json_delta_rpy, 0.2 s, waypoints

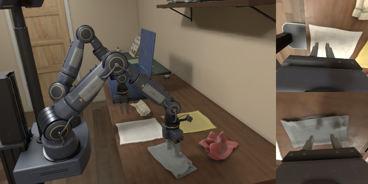R 553 -197 62, 0 0 -100, 20 -98 0, 57. L 402 237 102, 0 0 -100, 100 0 0, 24. Base. Camera 231 -1137 711, 18 93 -33, 97 -21 -8

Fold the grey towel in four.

{"right": {"position": {"x": -1.6, "y": 12.7, "z": -19.4}, "rotation": {"roll": 0.0, "pitch": 0.0, "yaw": -0.2}}, "left": {"position": {"x": 0.2, "y": 0.1, "z": -0.1}}, "base": {"forward": 0.0, "left": -0.2, "turn_left": 0.0}}
